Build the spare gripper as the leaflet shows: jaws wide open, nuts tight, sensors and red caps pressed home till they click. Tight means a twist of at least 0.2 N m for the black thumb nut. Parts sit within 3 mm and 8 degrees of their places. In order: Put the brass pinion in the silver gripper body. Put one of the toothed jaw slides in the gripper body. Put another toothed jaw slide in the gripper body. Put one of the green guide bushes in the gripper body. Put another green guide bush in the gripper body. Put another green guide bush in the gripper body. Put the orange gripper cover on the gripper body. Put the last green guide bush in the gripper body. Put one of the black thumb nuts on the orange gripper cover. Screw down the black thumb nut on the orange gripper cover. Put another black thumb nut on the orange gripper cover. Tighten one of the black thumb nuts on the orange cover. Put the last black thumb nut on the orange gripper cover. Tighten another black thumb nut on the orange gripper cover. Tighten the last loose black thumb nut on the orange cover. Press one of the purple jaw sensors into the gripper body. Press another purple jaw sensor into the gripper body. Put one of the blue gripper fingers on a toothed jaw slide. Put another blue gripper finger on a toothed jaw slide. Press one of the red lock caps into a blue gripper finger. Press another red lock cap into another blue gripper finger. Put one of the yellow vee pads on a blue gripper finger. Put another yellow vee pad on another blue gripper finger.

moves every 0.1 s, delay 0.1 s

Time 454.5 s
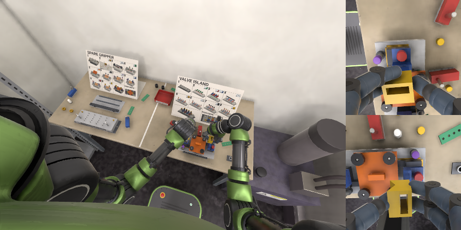C559 R555698331500600500598500478012t500485644i512514645m488513646e560655243 L522702339502600503541496591017t500517644i512489645m488475646e452656261 E516559

hold
hold
hold
L504505499497504502500
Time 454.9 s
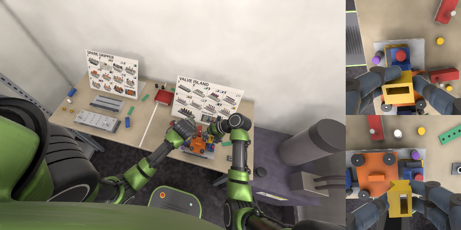C559 R555699331500600500598500478012t500485644i512514645m488513646e560655243 L522702339503600503541496591017t500517644i512489645m488475646e452656260 E516559

L508510499494508504500
L507510500494507504500
L504508500
L501506500
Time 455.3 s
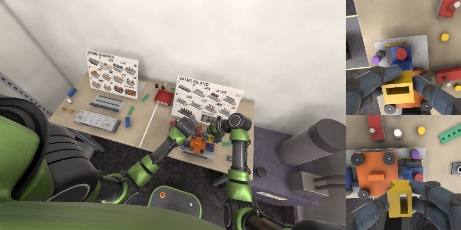C559 R555699331500600500598500478012t500485644i512514645m488513646e560655243 L524705339499600498547502588017t500517644i512489645m488475646e455656264 E516559

L499506499
L499504498
hold
hold
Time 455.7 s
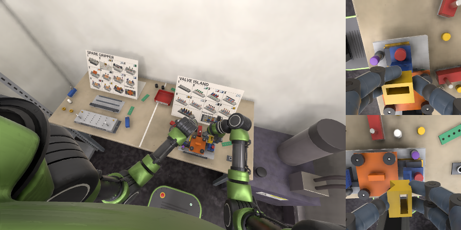C559 R555698331500600500598500478012t500485644i512514645m488513646e560655243 L524707340499600497548503588017t500517644i512489645m488476646e455656264 E516559

hold
L499502500
hold
hold
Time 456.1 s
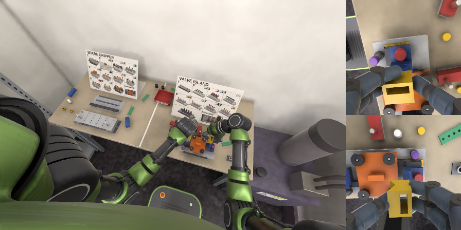C559 R555699331500600500598500478012t500485644i512514645m488513646e560655243 L524707340499600497548503588017t500517644i512489645m488475646e455656264 E516559

L498499499
L498499498
L499499497
hold
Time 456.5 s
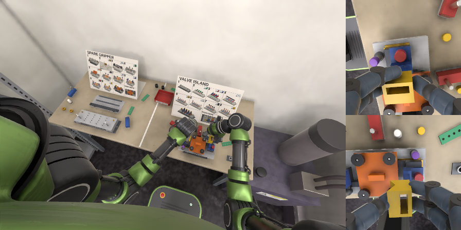C559 R555699331500600500598500478012t500485644i512514645m488513646e560655243 L524707339499600497548503588017t500517644i512489645m488475646e455656264 E516559

L501499497
L501499498
L501499499
L500500500
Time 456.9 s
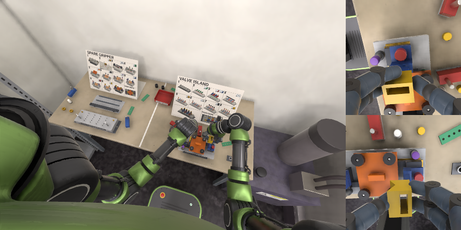C559 R555699331500600500598500478012t500485644i512514645m488513646e560655243 L524707339499600497548503588017t500517644i512489645m488475646e455656264 E516559

L499499500
hold
L499499499
hold
hold
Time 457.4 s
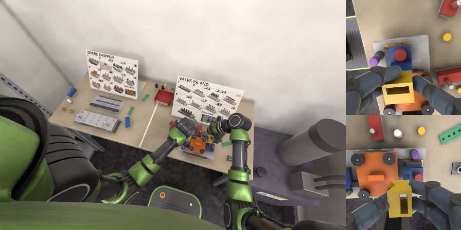C559 R555699331500600500598500478012t500485644i512514645m488513646e560655243 L524707339499600497548503588017t500517644i512489645m488475646e455656264 E516559

L499505499
L499510499
L499514499
L499515499
L499511499
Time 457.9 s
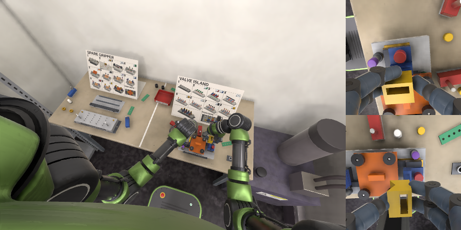C559 R555699331500600500598500478012t500485644i512514645m488513646e560655243 L524710339499600497548503588017t500517644i512489645m488475646e455656264 E516559

L498507499t500481492m500530486
Rt500525489i500476488 L498503499t500493498i500501500m500511497
Lt500501500i500499500m500499500
Lt500502500i500498500m500498500
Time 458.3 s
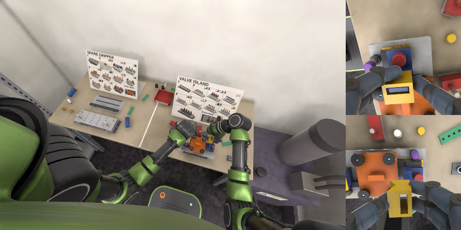C559 R555699331500600500598500478012t500484644i512514645m488513646e560655243 L524713340499600497548503588018t500517644i512489645m488475646e455656264 E516559

Lt500503500i500496500m500497500
Rt500527487i500478488 Lt500503500i500494500m500497500
Lt500511500i500483501m500492500
Lt500511500m500494500
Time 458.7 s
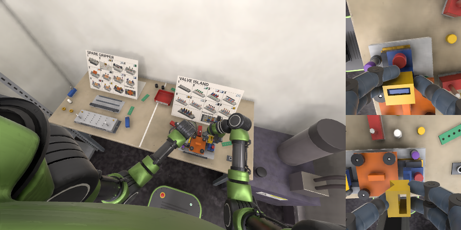C559 R555699331500600500598500478012t500484645i512514645m488512645e560655243 L523713339499600497548503588025t500521645i512486645m488472646e455656264 E516559

Lt500508500i500488501m500498500
Lt500503501i500494501m500502500
Lm500503500
hold
